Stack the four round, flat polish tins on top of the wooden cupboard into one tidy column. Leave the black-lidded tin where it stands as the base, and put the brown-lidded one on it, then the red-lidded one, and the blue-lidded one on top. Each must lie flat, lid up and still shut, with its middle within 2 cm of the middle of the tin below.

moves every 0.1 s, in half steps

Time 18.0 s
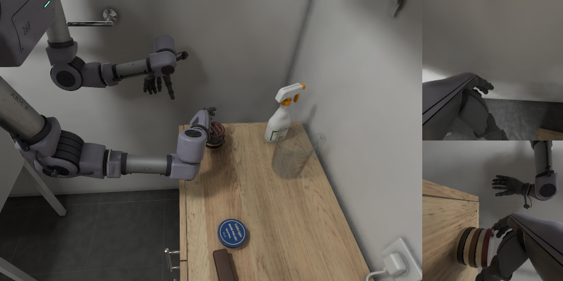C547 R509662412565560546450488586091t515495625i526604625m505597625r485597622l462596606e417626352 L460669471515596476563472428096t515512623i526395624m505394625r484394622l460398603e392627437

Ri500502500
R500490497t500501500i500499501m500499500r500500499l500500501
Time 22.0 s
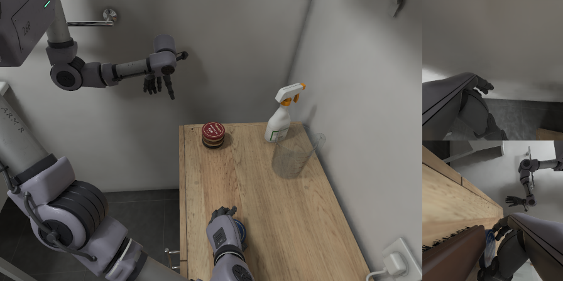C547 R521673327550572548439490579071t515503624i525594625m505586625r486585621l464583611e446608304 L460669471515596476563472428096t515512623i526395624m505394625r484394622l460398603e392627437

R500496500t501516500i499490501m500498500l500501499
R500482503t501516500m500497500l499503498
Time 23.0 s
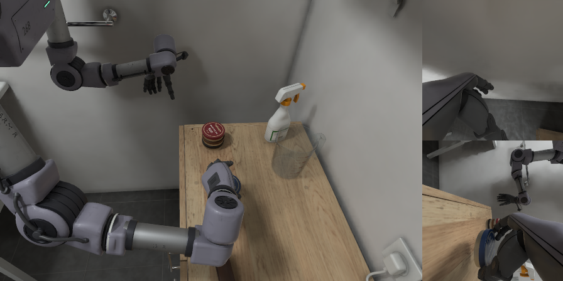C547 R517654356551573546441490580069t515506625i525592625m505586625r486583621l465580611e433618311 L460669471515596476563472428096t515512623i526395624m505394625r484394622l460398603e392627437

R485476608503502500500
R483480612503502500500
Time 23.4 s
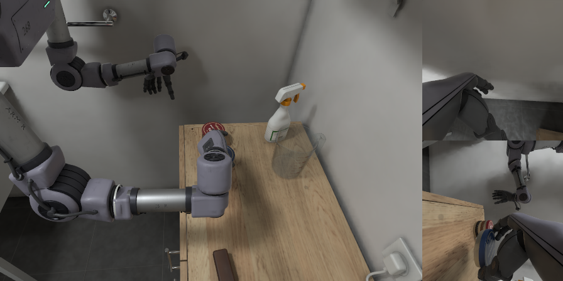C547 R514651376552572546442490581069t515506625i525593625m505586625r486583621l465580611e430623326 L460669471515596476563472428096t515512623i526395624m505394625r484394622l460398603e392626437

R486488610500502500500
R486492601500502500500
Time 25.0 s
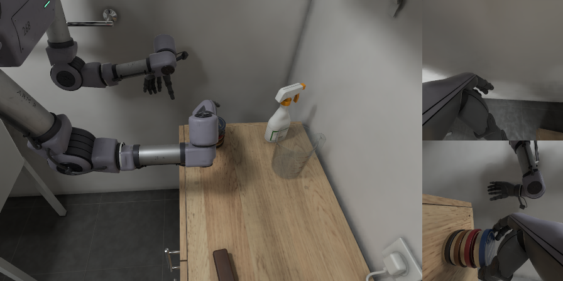C547 R509654412553572544445489583069t515506625i525593625m505586625r486583621l465580611e425624353 L460669471515596476563472428096t515512623i526395624m505394625r484394622l460398603e392627437

R499508501t500504500i500498500m500499500l500501500
R500504500t500499500i500501500m500501500l500501500
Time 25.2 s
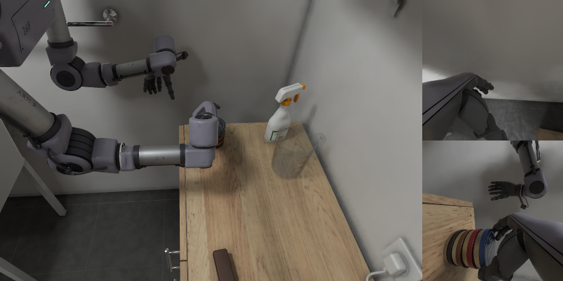C547 R509656413553572544445489583069t515506625i525593625m505587626r486583621l466577612e424624353 L460669471515596476563472428096t515512623i526395624m505394625r484394622l460398603e392626437

R500500500r500501500l499504499
Rt500499500m500501500r500502500
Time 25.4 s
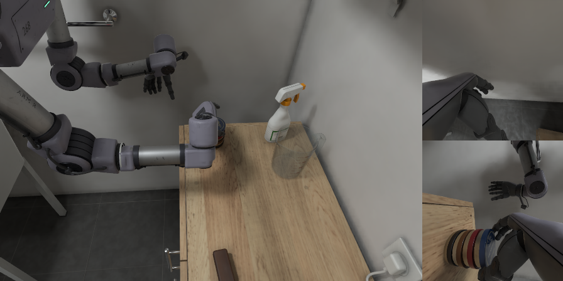C547 R509656412553572544445489583071t514504624i525594625m505587625r486583621l465580611e424624353 L460669471515596476563472428096t515512623i526395624m505394625r484394622l460398603e392626437

Rt500499500i500501500m500502500l499503499
Rt500497500i500503500m500504500r500504500l499506499
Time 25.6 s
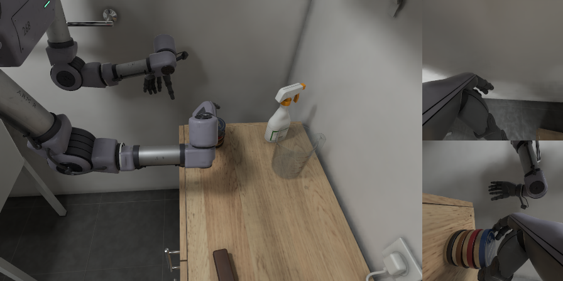C547 R509656413553572544445490583072t514504624i525595625m505588625r486585621l465578612e424624353 L460669471515596476563472428096t515512623i526395624m505394625r484394622l460398603e392627437

Rt501493500i501506500m500509500r499509500l498508498
Rt501490500i501506500m500511500r499513500l497512497
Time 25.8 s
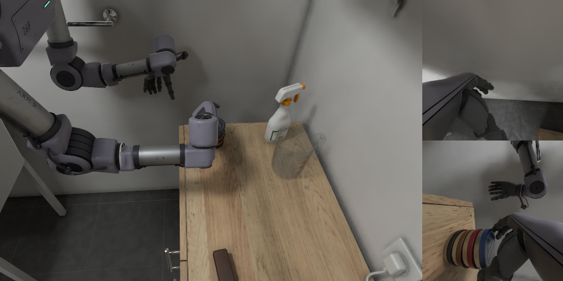C547 R509656413553572544445489583076t514502625i525597625m505590625r486587621l465581611e424624353 L460669471515596476563472428096t515512623i526395624m505394625r484394622l460398603e392627437

Rt500489499i501508499m500512500r499511500l497513496
Ri500504500r499509500
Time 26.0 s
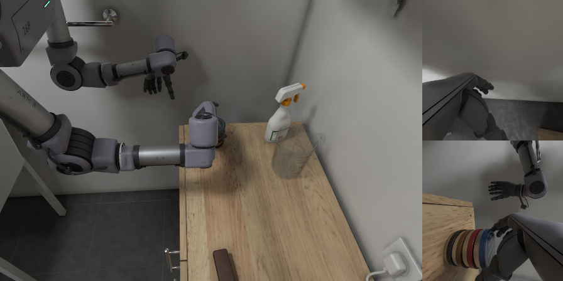C547 R509656413553572544445489583093t515493624i526603625m505600626r485598622l463590609e424624353 L460669471515596476563472428096t515512623i526395624m505394625r484394622l460398603e392627437

Rr499506500l498508497
R499492499t500502501i500495502r500501500l499504498
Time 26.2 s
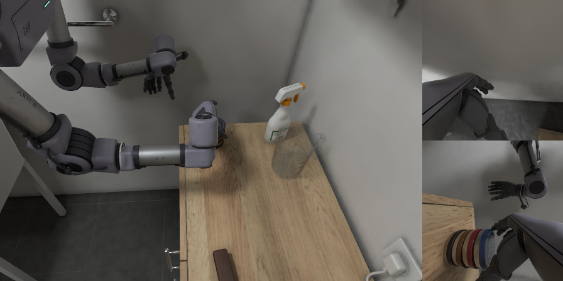C547 R509656413553572544445489583096t515490624i526605625m505603626r484602622l462595607e424624353 L460669471515596476563472428096t515512623i526395624m505394625r484394622l460398603e392627437

R494474495t501508502m500499500r500498500
R487454488t500503501i500499500r500498500
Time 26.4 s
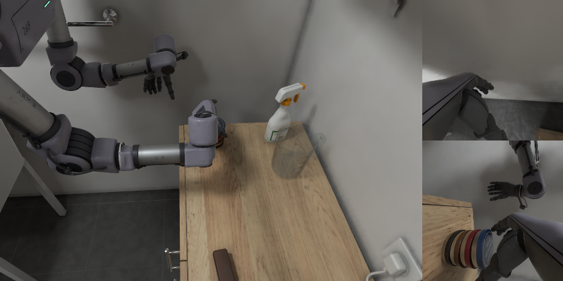C547 R509653412553572544445489583095t515493624i525601626m505603626r484601622l462596606e424625353 L460669471515596476563472428096t515512623i526395624m505394625r484394622l460398603e392627437

R471438476m500500499
R459432465t500505501i500499500m500499500
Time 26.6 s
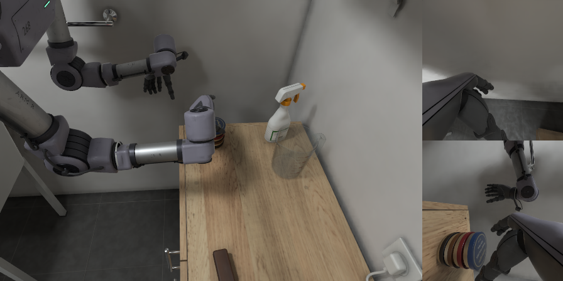C547 R506647410553572544445490583092t515495625i525601626m505603625r484601622l462595607e422625352 L460669471515596476563472428096t515512623i526395624m505394625r484394622l460398603e392627437

R450438460t500512502i500495502m500497501
R452450461t500496499i500501500m500499500
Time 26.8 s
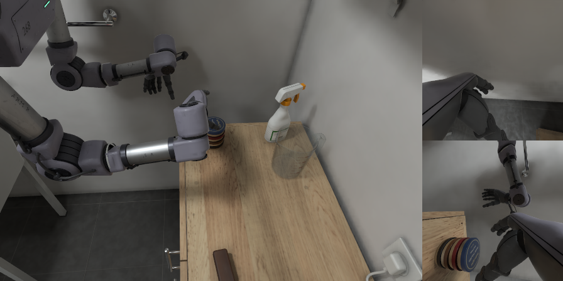C547 R501640405553572544445490583086t515500626i525600626m505602626r484601622l462595607e418626349 L460669471515596476563472428096t515512623i526395624m505394625r484394622l460398603e392627437

R461462469t500495499i500500499
R474480478t500499500i500498500m500499500
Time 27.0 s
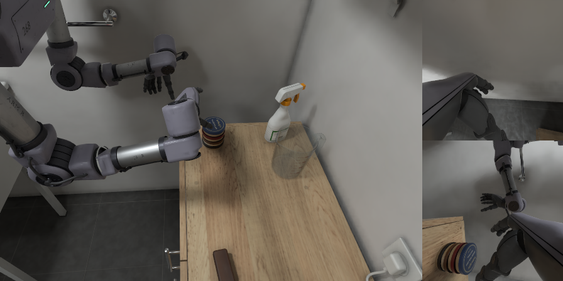C547 R496636402553572544445490583090t515496625i525600626m505601625r484601622l462595607e415627346 L460669471515596476563472428096t515512623i526395624m505394625r484394622l460398603e392627437

R488490489t500511502i500494501m500497500
Rt500512502i500494502
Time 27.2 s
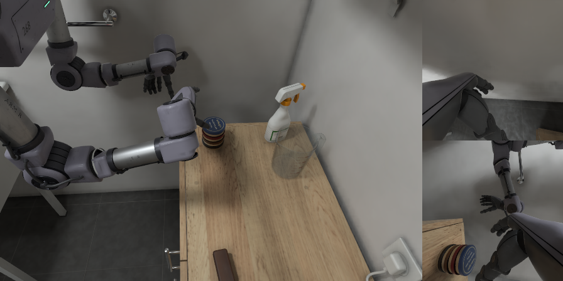C547 R495634400553572544445490583084t515500626i525597626m505600626r484601622l462595607e414627344 L460669471515596476563472428096t515512623i526395624m505394625r484394622l460398603e392627437

Rt500492498i500503499m500501500
Rl499503499
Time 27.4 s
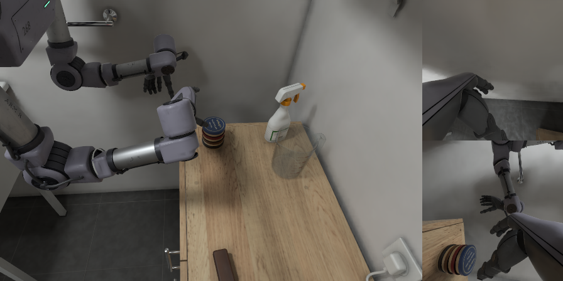C547 R495634400553572544445490583076t515505627i525595627m505599625r484601622l462595607e414627344 L460669471515596476563472428096t515512623i526395624m505394625r484394622l460398603e392627437

Rt500490498m500501500
Rt500497499
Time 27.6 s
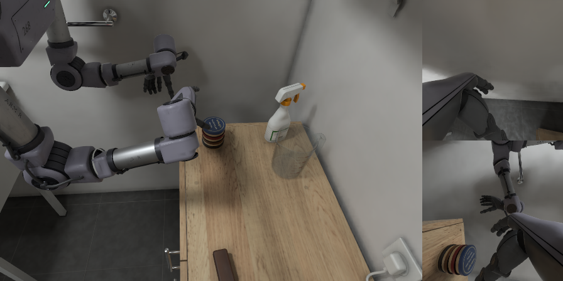C547 R495634400553572544445489583092t515493625i525600626m505601626r484601622l461597606e414627344 L460669471515596476563472428096t515512623i526395624m505394625r484394622l460398603e392627437

hold
hold
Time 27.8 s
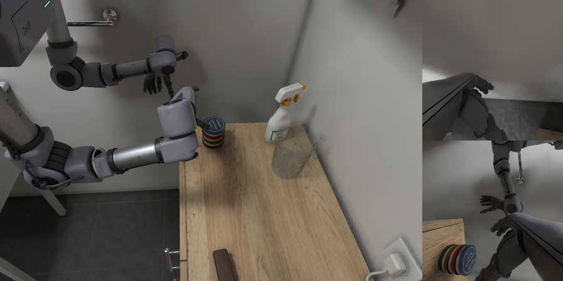C547 R495634400553572544445489583091t515494625i525600625m505600625r484601622l461598605e414627344 L460669471515596476563472428096t515512623i526395624m505394625r484394622l460398603e392627437

hold
hold
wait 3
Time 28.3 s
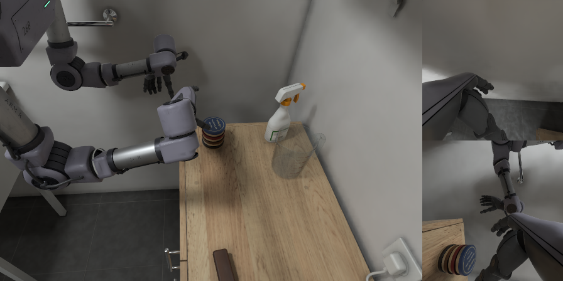C547 R495634400553572544445489583092t515493624i525600625m505600625r484601622l461598605e414627344 L460669471515596476563472428096t515512623i526395624m505394625r484394622l460398603e392627437

hold
hold
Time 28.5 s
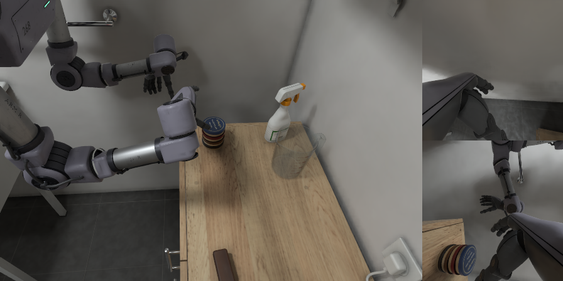C547 R495634400553572544445489583092t515493624i525600625m505600625r484601622l461598605e414627344 L460669471515596476563472428096t515512623i526395624m505394625r484394622l460398603e392627437

done
